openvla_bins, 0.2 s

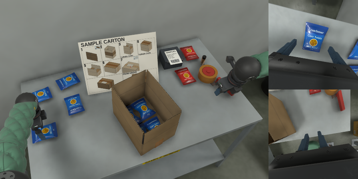R 378 8 1040, -11 39 91, 92 -30 24, 31. L -448 182 1155, -2 61 80, -33 -76 57, 110. Base. Camera 1110, 2 -60 -80

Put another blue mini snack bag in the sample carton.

128 128 128 128 128 128 71 127 133 134 128 128 128 255 128 128 128
